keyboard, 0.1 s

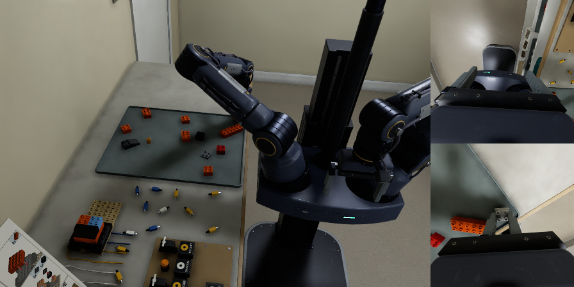R 127 870 1240, 0 100 1, 62 0 78, 25. L 360 642 598, 0 100 0, -99 0 12, 110. Base. Camera 906, 2 64 77, 100 -4 0

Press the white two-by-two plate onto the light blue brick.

R> a8 r8 s11 x24
